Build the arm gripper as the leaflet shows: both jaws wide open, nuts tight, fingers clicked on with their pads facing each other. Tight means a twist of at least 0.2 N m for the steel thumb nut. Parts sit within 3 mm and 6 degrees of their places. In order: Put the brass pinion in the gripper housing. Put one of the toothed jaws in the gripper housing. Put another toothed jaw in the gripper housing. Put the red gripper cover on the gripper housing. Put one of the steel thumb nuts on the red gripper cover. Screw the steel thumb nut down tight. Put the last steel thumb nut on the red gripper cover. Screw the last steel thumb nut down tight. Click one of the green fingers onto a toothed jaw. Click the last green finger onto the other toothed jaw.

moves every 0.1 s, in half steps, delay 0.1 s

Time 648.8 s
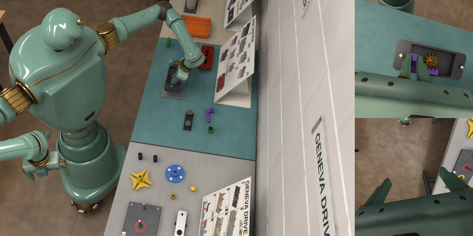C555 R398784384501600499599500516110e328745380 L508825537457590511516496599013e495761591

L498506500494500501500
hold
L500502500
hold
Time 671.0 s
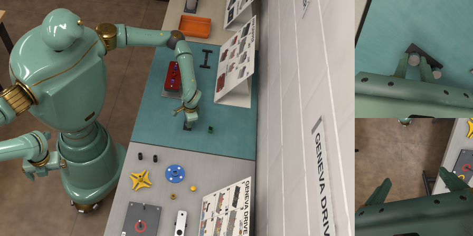C555 R398784384501600499599500516110e328745380 L528844484500600500474500596026e510771552

hold
L500494500
L500484500
L499468506
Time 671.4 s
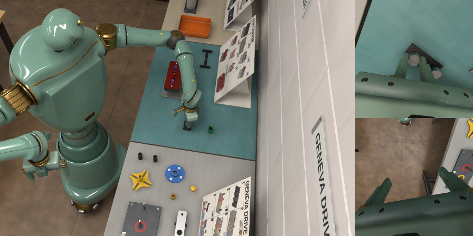C555 R398784384500600499599500516110e328745380 L528844484500600500474500596025e510771552

L492450517
L483440534
L472434555
L465438572
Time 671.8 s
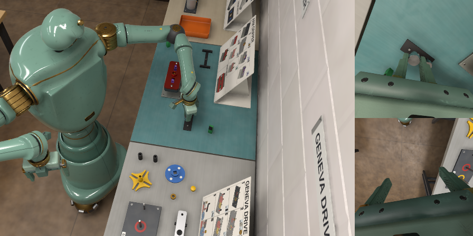C555 R399784384500600499599500516110e328745380 L525833489500600500474500596025e510767557

L462444582502498502500
L463450586502498502500
L461454589
L459458589
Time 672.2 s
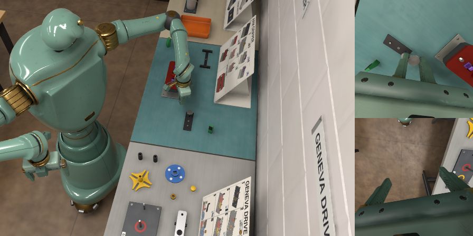C555 R398784384501600499599500516110e328745380 L518822506501600500473500596025e505762575

L457464591
L461472587
L467484572
L475496551502498502500
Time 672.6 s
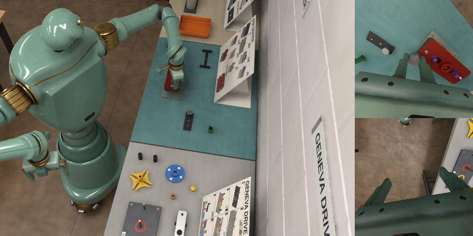C555 R398784384501600499599500516110e328745380 L510815523501600500473500596025e494761593

L485506530
L492510515
hold
L498502504
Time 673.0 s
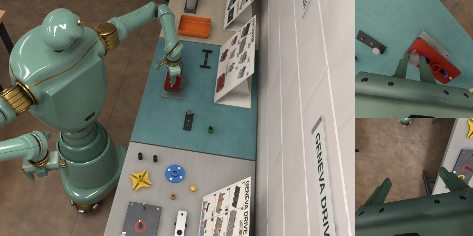C555 R398784384501600499599500516110e328745380 L507817529500600501472499596025e489762599

hold
hold
L500500500
L498506500
L498510500
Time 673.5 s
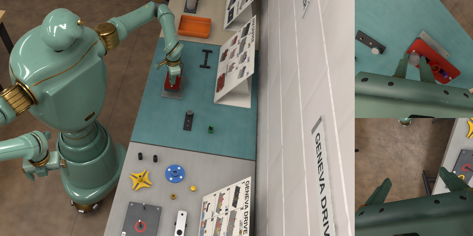C555 R398784384501600499599500516110e328745380 L507817529500600501472499596025e489762599

L500508500
L500506500
L498506500
L498506502
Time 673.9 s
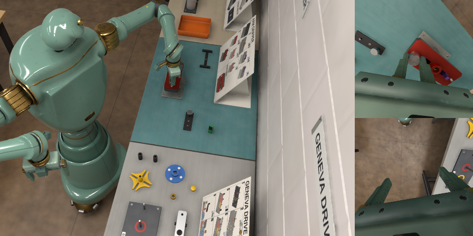C555 R398784384501600499599500516110e328745380 L507819529500600501472499596025e489763599

L498506502
L498506500
hold
L500498500500500500500
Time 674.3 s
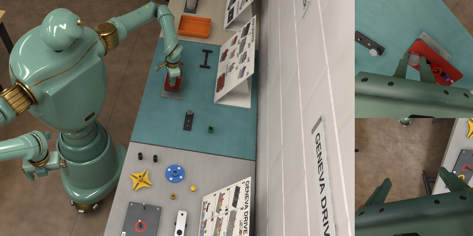C555 R398784384501600499599500516110e328745380 L507820529500600501472499596025e489763600

hold
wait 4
L498500500500546500500
L498500500500594500500
L498500500500614500500
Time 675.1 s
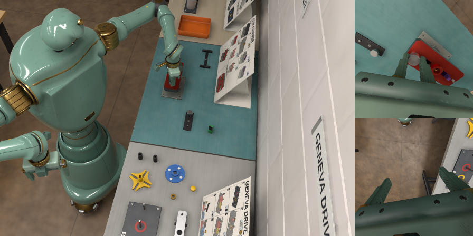C555 R398784384501600499599500516110e328745380 L507820529500600501483499599025e489763600

L498500500500616500500
L498500500500616500500
L498500500500616500500
L498500500500616500500
